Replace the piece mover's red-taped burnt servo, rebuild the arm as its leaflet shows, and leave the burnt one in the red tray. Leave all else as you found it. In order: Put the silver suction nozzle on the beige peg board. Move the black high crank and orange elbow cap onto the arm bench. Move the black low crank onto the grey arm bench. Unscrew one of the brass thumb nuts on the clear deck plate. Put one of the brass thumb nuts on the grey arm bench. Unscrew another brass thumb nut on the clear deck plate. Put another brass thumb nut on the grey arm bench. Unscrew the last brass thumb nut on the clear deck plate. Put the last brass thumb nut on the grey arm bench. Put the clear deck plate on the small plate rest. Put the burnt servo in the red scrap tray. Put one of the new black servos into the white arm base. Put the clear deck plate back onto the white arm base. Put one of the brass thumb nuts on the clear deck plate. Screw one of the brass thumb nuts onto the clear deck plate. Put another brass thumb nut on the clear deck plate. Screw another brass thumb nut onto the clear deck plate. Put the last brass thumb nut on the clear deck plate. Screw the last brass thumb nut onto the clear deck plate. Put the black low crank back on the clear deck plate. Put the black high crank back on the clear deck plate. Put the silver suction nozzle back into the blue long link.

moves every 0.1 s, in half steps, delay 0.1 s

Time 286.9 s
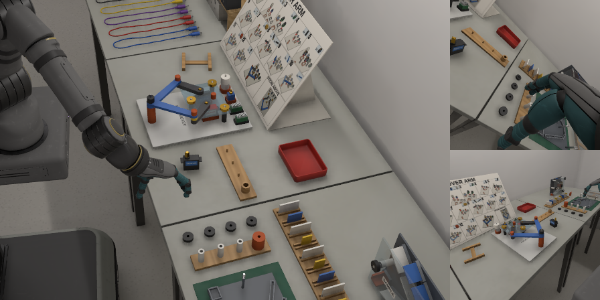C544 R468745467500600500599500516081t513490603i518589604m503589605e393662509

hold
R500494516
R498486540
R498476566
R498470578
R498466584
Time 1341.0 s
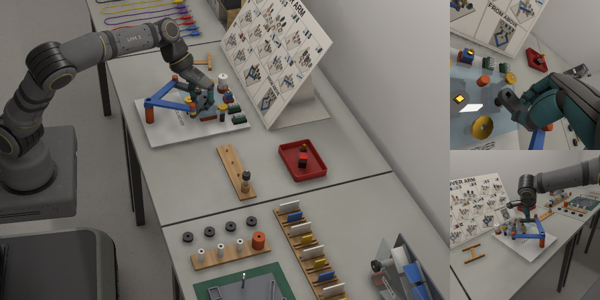C544 R486761560496600492591500459012t513526604i516550605m504550605e406703519

R500500500
R500502498
R500504498
hold
R500502498
hold
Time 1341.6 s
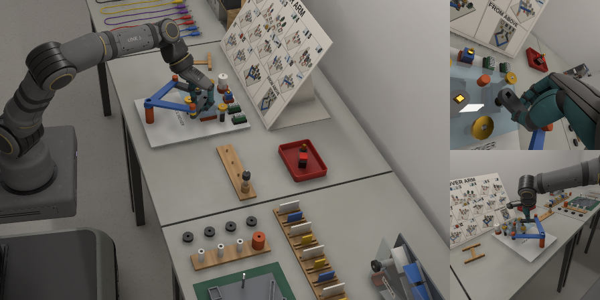C544 R486762560496600492591500459012t513526604i516550605m504550605e406703519

hold
hold
hold
R500500498
hold
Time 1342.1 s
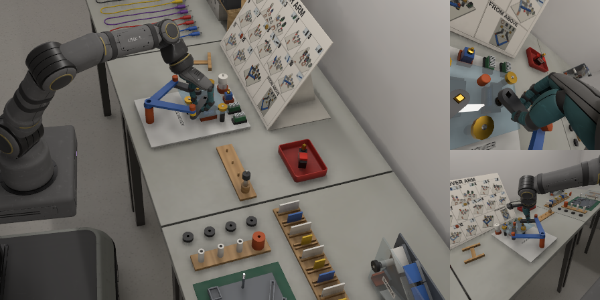C544 R486762560496600492591500459012t513526604i516550605m504550605e406703519

R498500496
hold
hold
R498500498
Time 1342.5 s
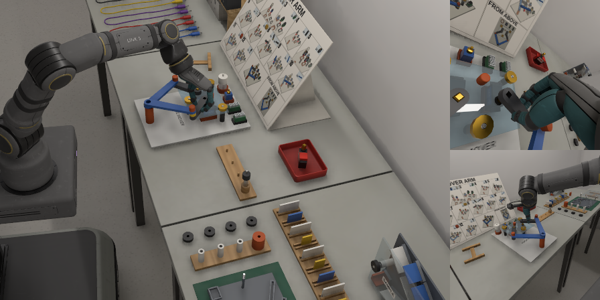C544 R486762559496600492591500459012t513526604i516550605m504550605e405703519

R498502498
R500504500
R500504500t502531485i500479490m499489494
R500504500
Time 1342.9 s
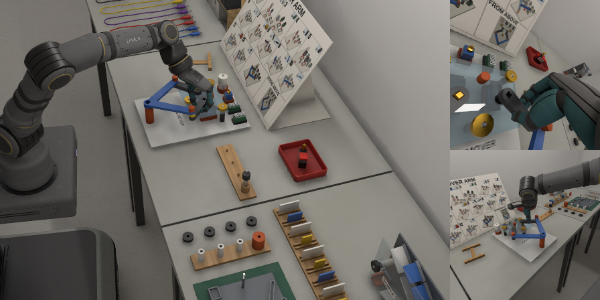C544 R486763559496600492591500459012t513526604i517550605m504550605e405703519

hold
Ri499480492m501491496
hold
hold
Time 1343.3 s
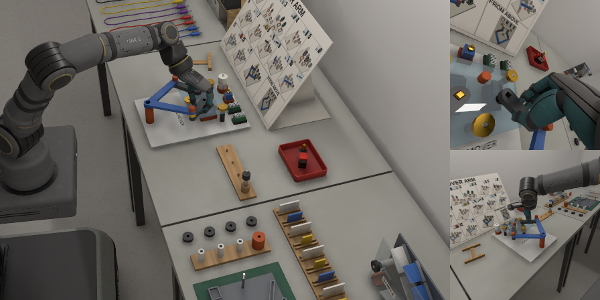C544 R486763559496600492591500458012t512526604i516550606m502551605e405703519

Rt503530486i501477488m501490495
Ri502476488
hold
Ri499480491
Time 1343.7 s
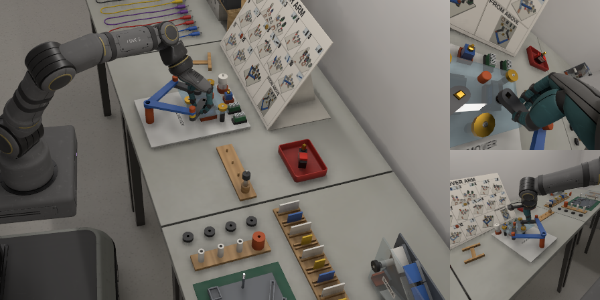C544 R486763559496600492591500458012t512526604i518550606m503551605e405703519

hold
hold
Ri498481492
R500502502
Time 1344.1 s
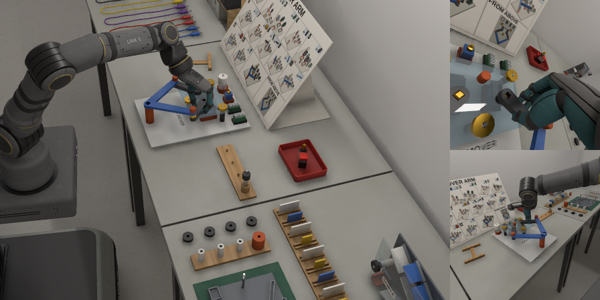C544 R486763559496600492591500458012t512526604i518550606m503551606e405703519

Ri498480491
R500504498t504530486i502475487
R500504498i501476488
R500504500i496482492
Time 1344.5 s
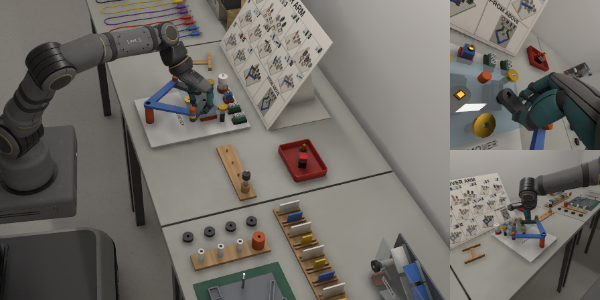C544 R486764559496600492591500458012t512526604i520550606m503551605e406703519

R500504500
Ri498480491
R502504498
Ri499478490
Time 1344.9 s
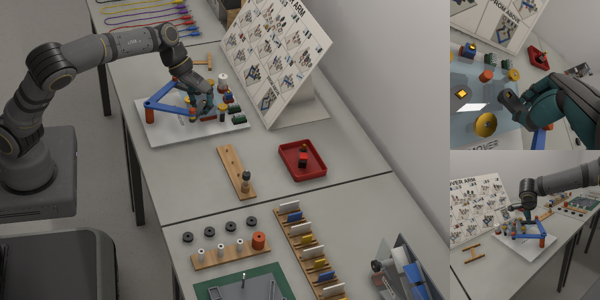C544 R486764559496600492591500459012t511526604i516551606m503551605e406703519

R500504498
hold
Ri498480491
R500500500i497481492
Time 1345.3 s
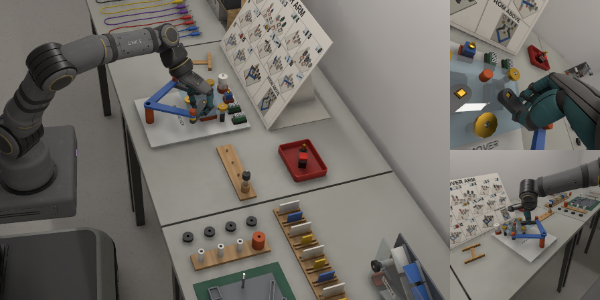C544 R486765559496600492591500458012t512526604i520550606m503551605e406703519

hold
Ri501476488
Rt505528488i502475488
Rt502514496i502488496m500495498
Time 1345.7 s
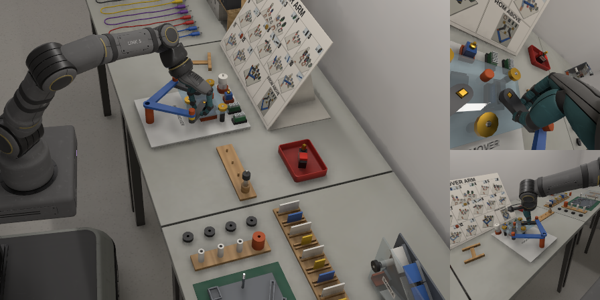C544 R486765559496600492591500459012t511526604i516550606m502551605e406703519

Rt499500500i497500500m499500500
Rt499500500i496502500m500501500
Rt500499500i497502500m500502500
Ri499502500m501503500
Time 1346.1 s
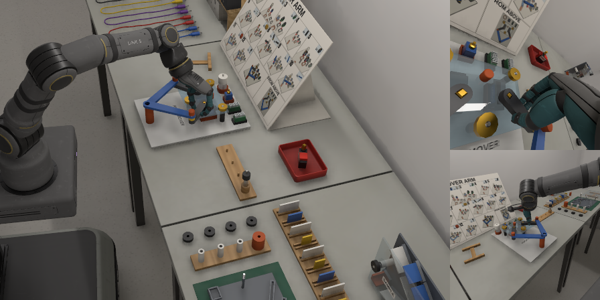C544 R486765559496600492591500459016t511524605i514553606m502552606e406703519

Rt500498499i499503499m500504499
Rt501495499i501507499m501506499
Rt501495500i502506500m501504500
Rt501498500i503504500
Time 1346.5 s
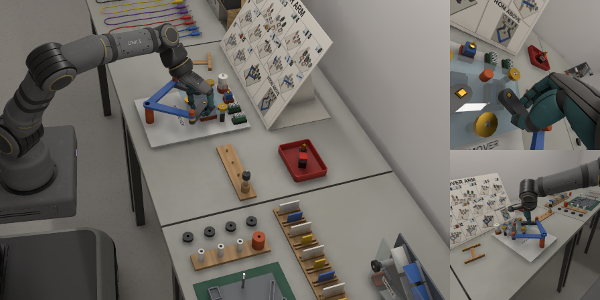C544 R486765559496600492591500459023t511521604i514557605m503557605e406703519

Ri503501500
hold
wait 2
R500490500504500498500
R500482498506500498500e484490502
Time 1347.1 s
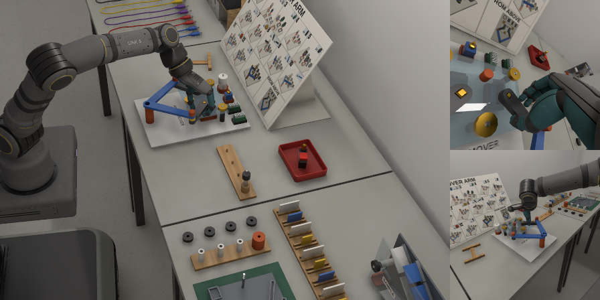C544 R486765559496600492591500459026t512520604i517559605m503558605e406703519

R500474498508500496500
R500472498508500496500
hold
R500488500
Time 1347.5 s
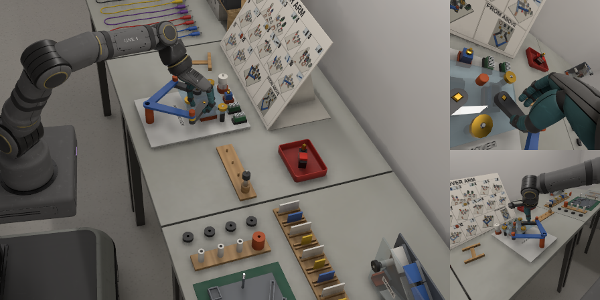C544 R486761559498600496591500459026t512520604i517559605m503558605e403701519

hold
hold
hold
R506498506502500498500t501502501i500497500m500497500
R510498514502500496500t501507501i500492500m500491500
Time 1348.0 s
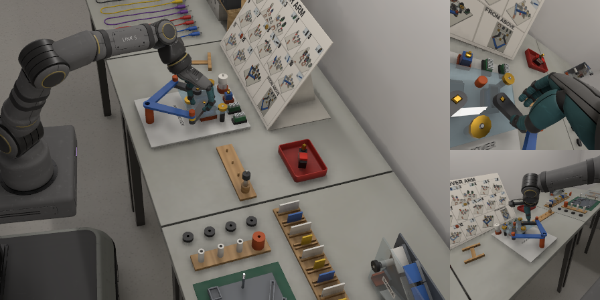C544 R486760559499600497591500459026t512520604i517558605m503558605e402701519

R514500522502500494500t501505500i500494500m500496500
R514500528502500494500t501509498i500494499m500496499
R514500530502500494500t500502500i500498500m500498500
R512500530502500494500t499503500i500496500m500495500
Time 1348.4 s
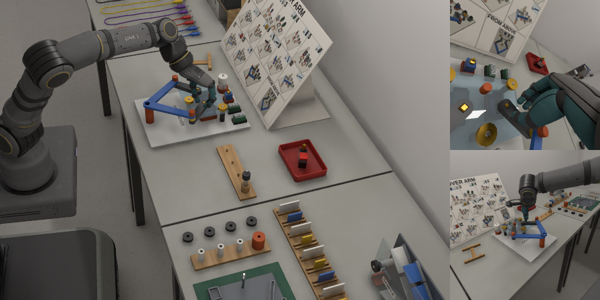C544 R488760563501600498591498459012t513527604i517552605m503552605e404702520

R510500522
Rt500503500i500498500m500499500
R502500506500500498500t501513496i500492497m500496498
Rt500501500i500499500m500499500
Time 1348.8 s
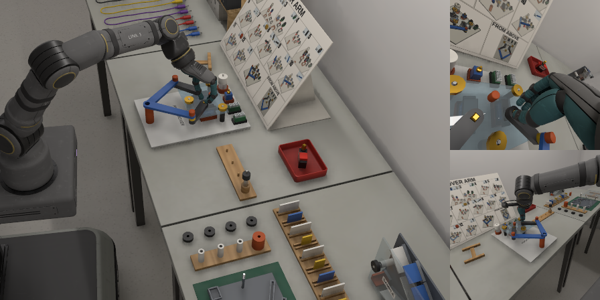C544 R489760566503600498591496458007t513529604i517549605m503549605e407703521

Rt500505498i500496499m500497499
Rt501512495i499492497m500495498
Rt500501500i500499500m500499500
Rt501507498i500496498m500498499
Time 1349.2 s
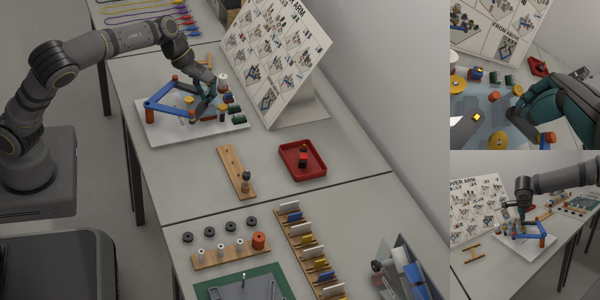C544 R489761566504600498591496458000t513537602i517544604m503544604e407703521

Rt500494503i501503502m500504502
Ri500503501
R502502498i500503501
hold
R500504498
R500504498
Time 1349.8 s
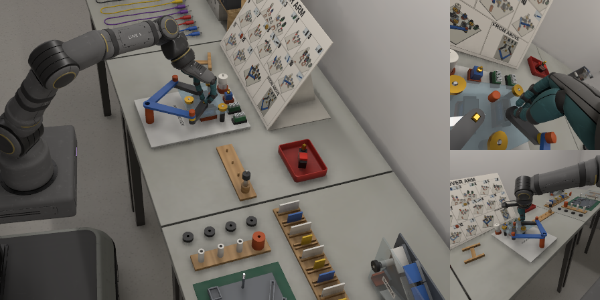C544 R489761566504600498591496458004t512532605i517548605m503548605e407703521

R500504498
R500504498
R500504498
R500504500
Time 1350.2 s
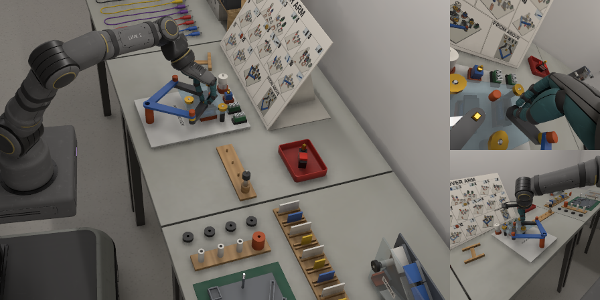C544 R489761566504600498591496458004t512531605i517548605m503548605e407703521

R500504500
R500504500
R500504500
R500504500
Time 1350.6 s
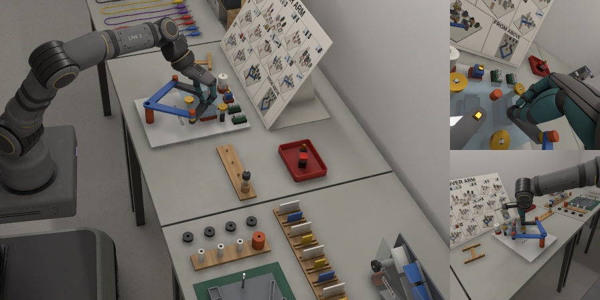C544 R489762566504600498591496458004t512531605i517548605m503548605e407703521

R500504498
R500504498
R500504498
hold
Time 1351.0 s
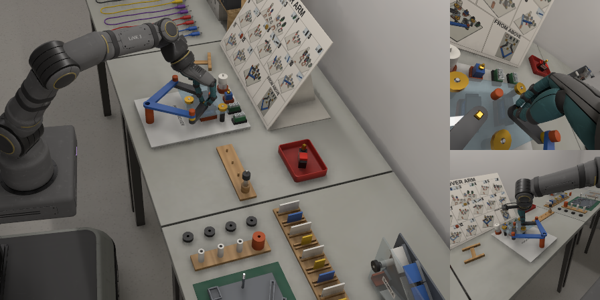C544 R489763566504600498591496458004t512531605i517548605m503548605e407703521

R500506500t500500499
hold
R500508500
Rt501500500
R500510500
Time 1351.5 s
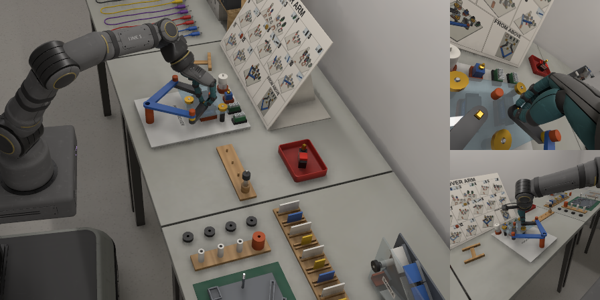C544 R489763566504600498591495458005t512530604i517548605m503548605e407703521

hold
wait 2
R500496498
R500484498
R500470498
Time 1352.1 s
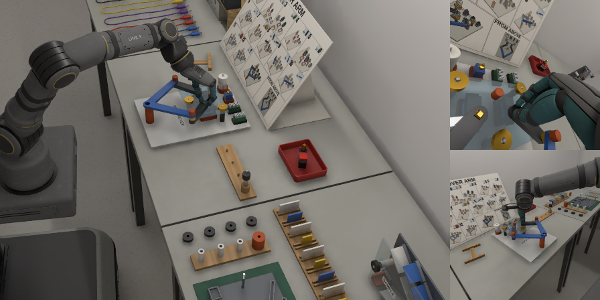C544 R489763566504600498591495458005t512530604i517548605m503548605e407703521

R500460498
R500466498
hold
hold
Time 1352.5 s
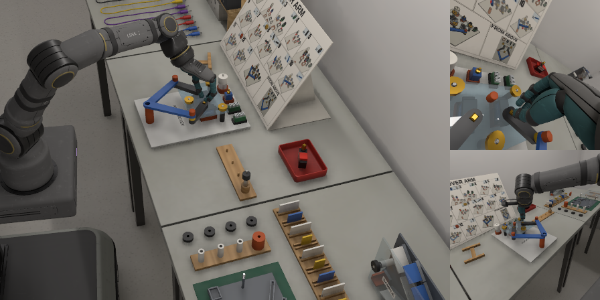C544 R489758566504600498591496458005t513531604i517548605m503548606e406703521

hold
hold
R508494482502498502500t500497500i500503500m500503500
R518488466502494502500t500491500i500508500m500508500
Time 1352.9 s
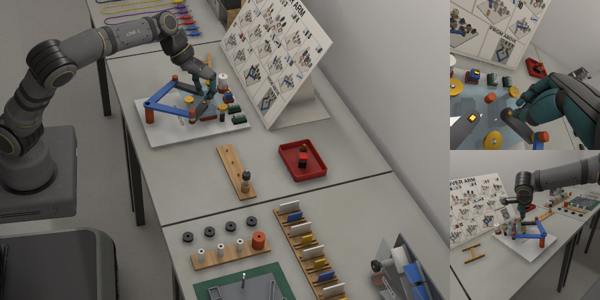C544 R489757566504600498591496459006t513530604i517548605m503548605e406702521

R526482450502492504500t500486500i500514500m500514500
R530480444502492504500t500486500i500514500m500514500
R532480440502492506500
R532484436502492504500m500504500
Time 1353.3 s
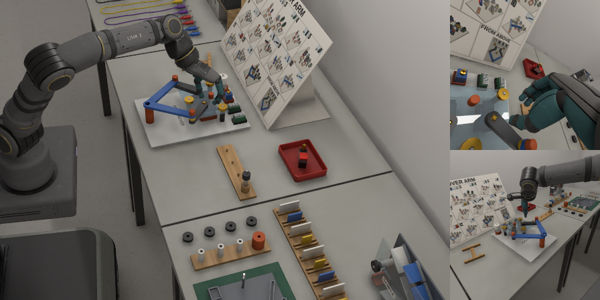C544 R492755559502600499592498462032t513518604i518562605m503562606e405702518

R536490422502490504500i500501500
R540496406500490502500
R544500394500488500500e496510460
R546502388500488500500
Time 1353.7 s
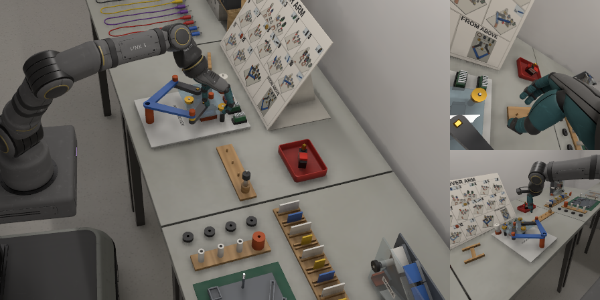C544 R499753545500600500594500467037t513514604i518564605m503564605e405704511

R546500390500488500500
R546500390500488500500
R546502390500488500500
R546504388500488500500
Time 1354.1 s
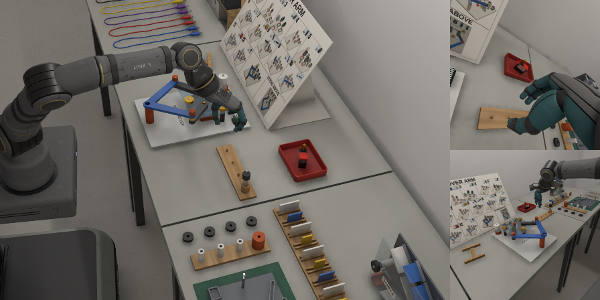C544 R505753531500600500596500473037t513514604i518564605m503564605e406706506

R548504386500488500500
R546506388500490498500
R538512402500492498500
R530518420500494498500
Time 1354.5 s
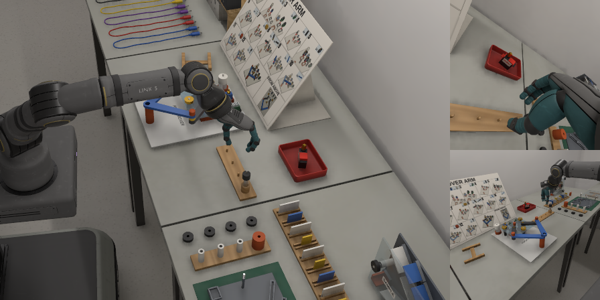C544 R512754512500600500598500479037t513514604i518564605m503564605e410714498

R524524436
R520526446500496500500
R514520462
hold
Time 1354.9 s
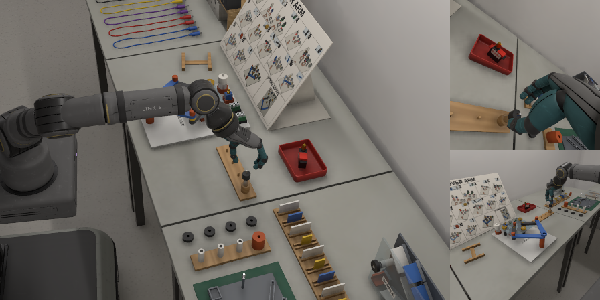C544 R516758503500600501598500482037t513514604i518564605m503564605e412718494

hold
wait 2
R500500500
R500502500
R498512498
